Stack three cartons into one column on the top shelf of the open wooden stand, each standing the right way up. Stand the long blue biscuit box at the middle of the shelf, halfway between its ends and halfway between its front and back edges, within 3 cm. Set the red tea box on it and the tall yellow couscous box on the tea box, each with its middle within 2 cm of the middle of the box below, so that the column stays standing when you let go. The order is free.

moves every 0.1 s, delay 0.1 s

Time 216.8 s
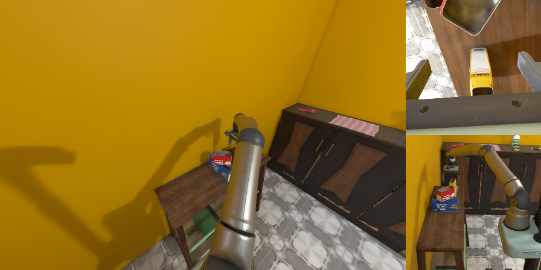C533 R560652437500600500451500587110e546572351

B500446501
B500451500
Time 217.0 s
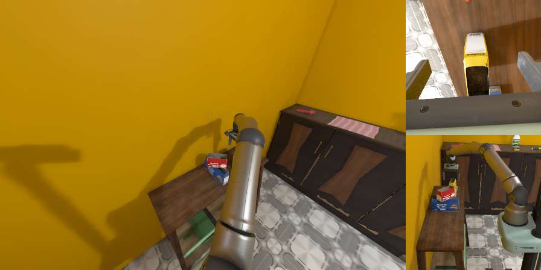C533 R560652437500600500451500587110e546572350

B499462500
B499476500
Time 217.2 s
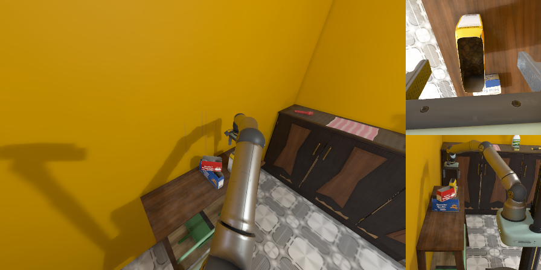C533 R560653437500600500451500587110e548572352

hold
hold
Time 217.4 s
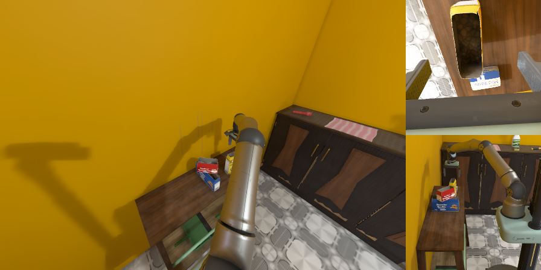C533 R560653437500600499451500587110e546572351

hold
hold
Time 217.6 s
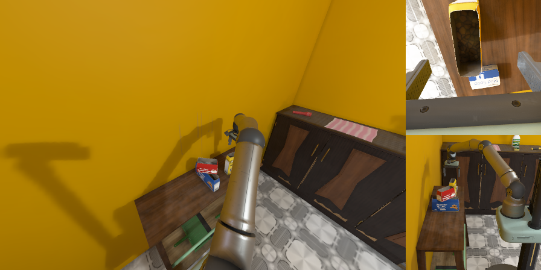C533 R560652437500600500451500587110e546572351

hold
hold
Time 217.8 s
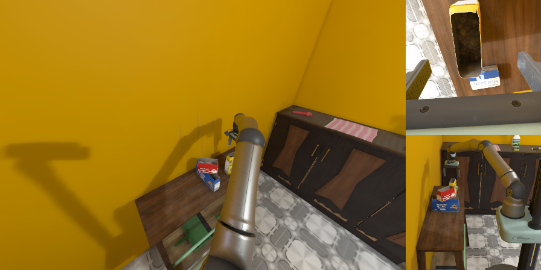C533 R560652437500600500451500587110e546572350

R500510499
R500521497500501500500
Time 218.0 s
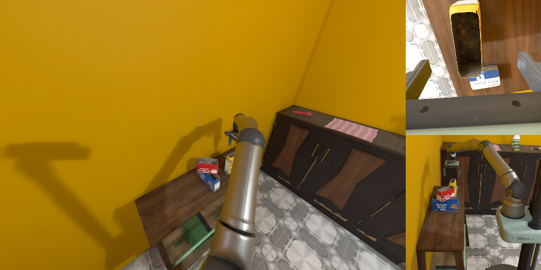C533 R560653437500600500451500587110e546572351

R500528496
R500529497
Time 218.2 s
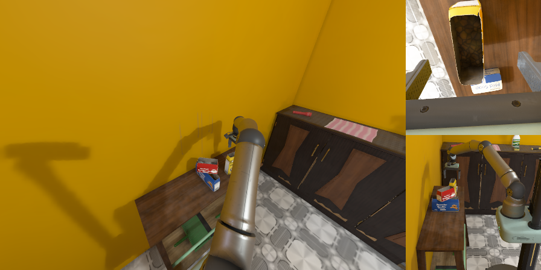C533 R560658436500600500452500588110e546573351

R499530497
R499529497
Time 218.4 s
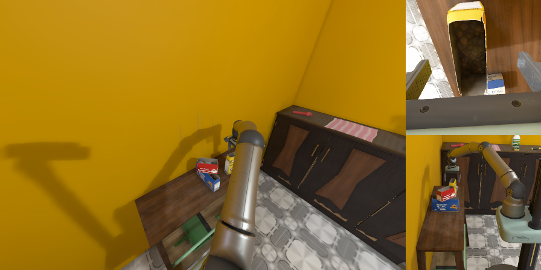C533 R560664436500600500452500588110e547574352

R500525498
R500519499501500500460
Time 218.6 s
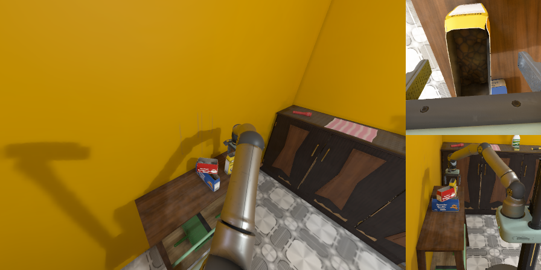C533 R560672435500600500452500588110e547576353

R500510499501500500460
R500504500500500500460
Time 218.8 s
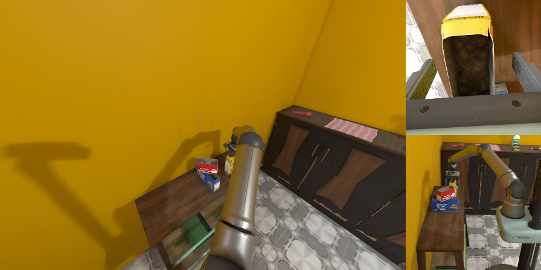C533 R560675435500600500452500588081e548578353

R500502500500500500470
hold
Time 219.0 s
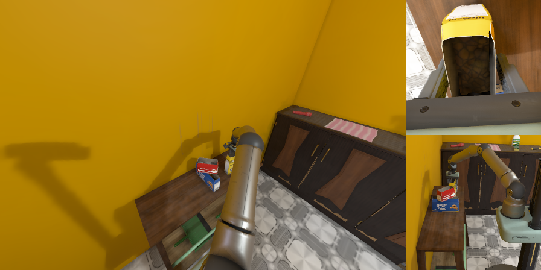C533 R560676435500600500452500588048e548578354

hold
hold
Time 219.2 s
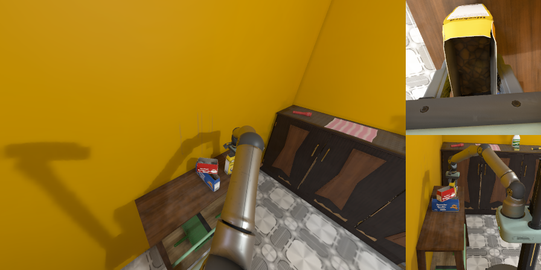C533 R560676435500600500452500588048e548578353

R499490500
R499479500
R499463501
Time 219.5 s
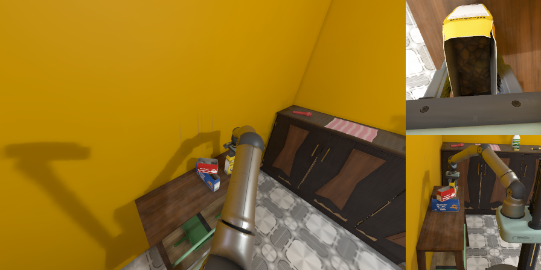C533 R560676434500600500452500588048e548578353

R499452500500499500500
R497447499500496500500
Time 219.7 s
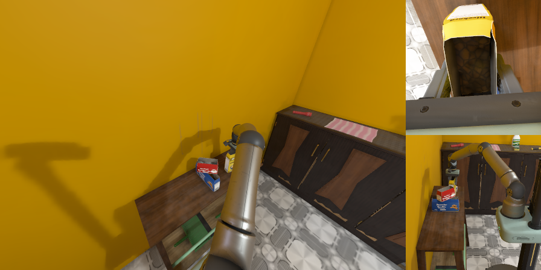C533 R560668434500600500452500588048e547574352

R495448498500495500500
R493449497500494500500
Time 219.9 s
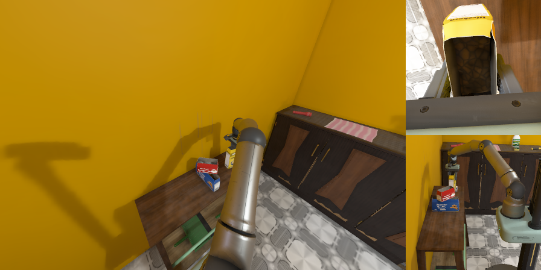C533 R559659434500600500451500587048e546570349

R490450496500492500500
R485452494500491500500
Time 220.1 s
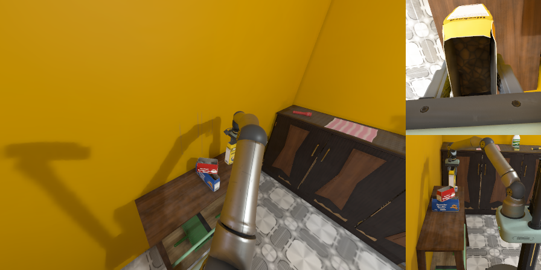C533 R558648434500600500447500585048e545566346

R480455491500491500500
R473460488500492500500
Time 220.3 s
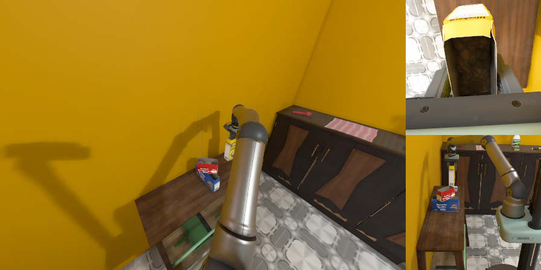C533 R555637433500600500441500581048e543561344

R467467485500492500500
R461478483500491500500
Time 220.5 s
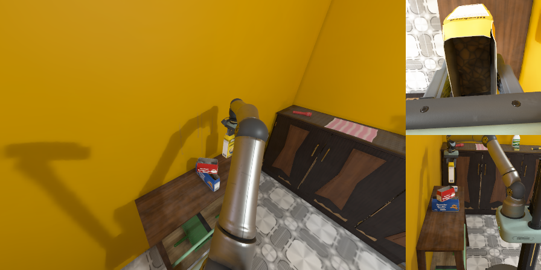C533 R549626430500600500435500576048e540556340

R457488481500491500500
R455497480500492500500
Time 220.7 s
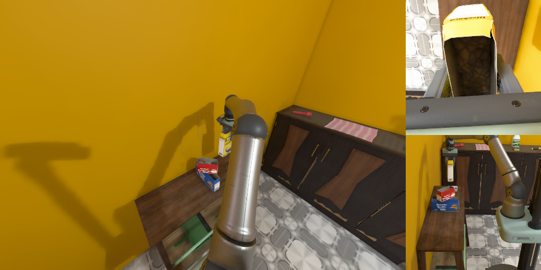C533 R540621426500600500430500571048e537551336

R454501479500493500500
R456504480500495500500
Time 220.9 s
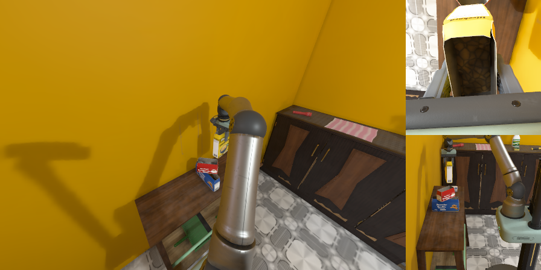C533 R530620421500600500425500567048e534547332

R460505482500497501500
R470507486499498501500
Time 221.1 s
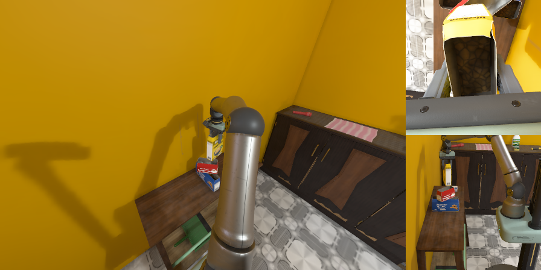C533 R520621417501600500423500564048e530544329

R481508491
R491505496
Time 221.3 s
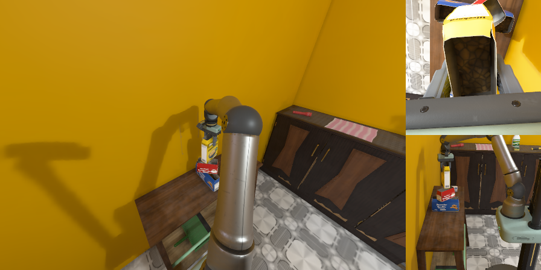C533 R513623414500600500422500562048e528542327

hold
hold
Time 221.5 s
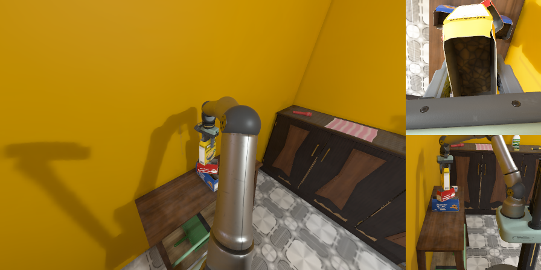C533 R511625413500600499422500562048e527542327

hold
R501503499
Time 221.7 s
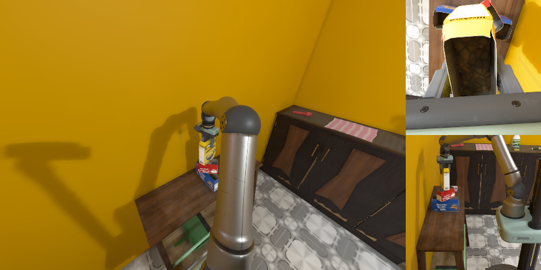C533 R511625413500600499422500562048e527542327

R501507499501500499500
R501507499
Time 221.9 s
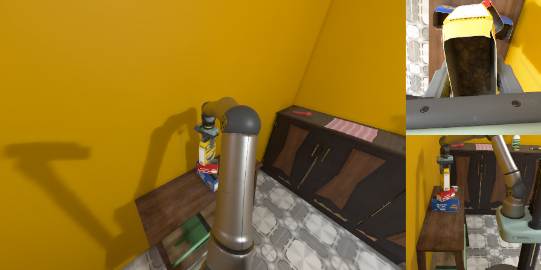C533 R511626412500600500422500562048e527542327

R500505498
R501503499
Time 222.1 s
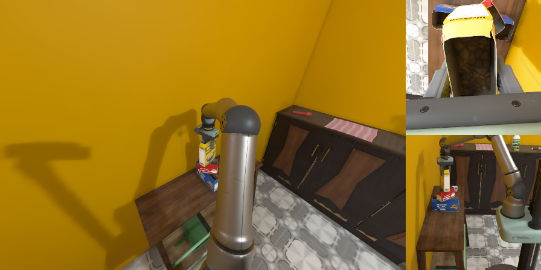C533 R511628412501600500422500562048e527542327

hold
hold
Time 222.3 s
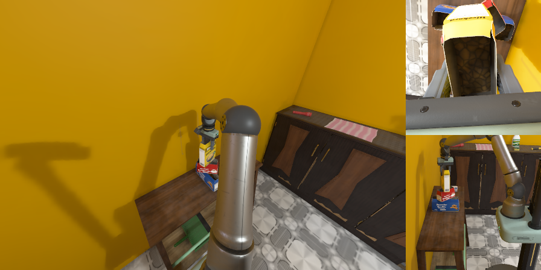C533 R511629412500600500422500562048e527542327

hold
R500498500500500500500
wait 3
R500500500500500500523
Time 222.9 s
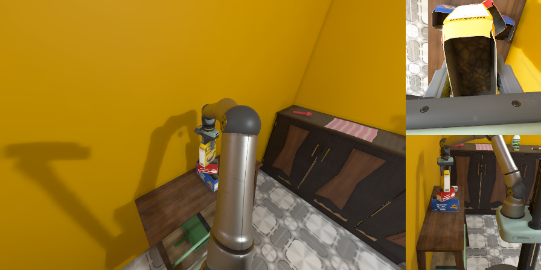C533 R511629412500600500422500562048e527542327

hold
hold
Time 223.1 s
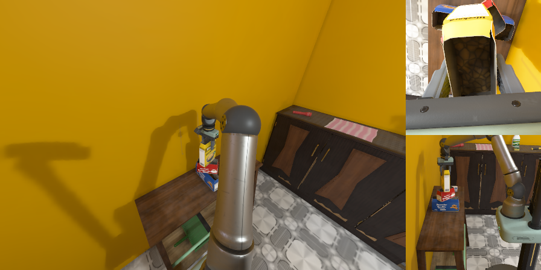C533 R511629412500600500422500562050e527542327

hold
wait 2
R499490499500500500540
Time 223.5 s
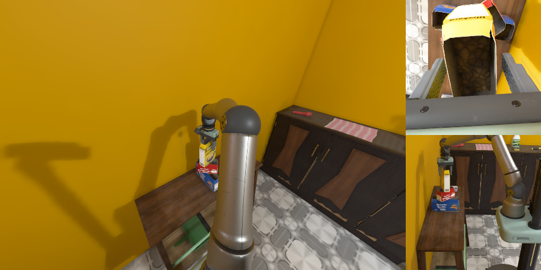C533 R511629412500600500422500562071e527542327

R499477499
R499462500
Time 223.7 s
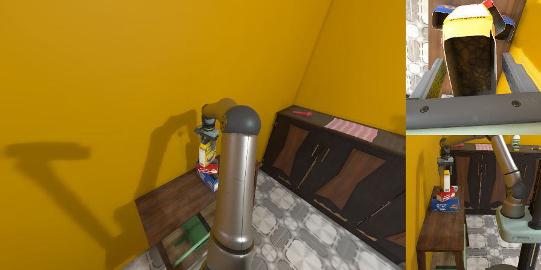C533 R511627412500600500422500562075e527542327

R500454498
R501458488
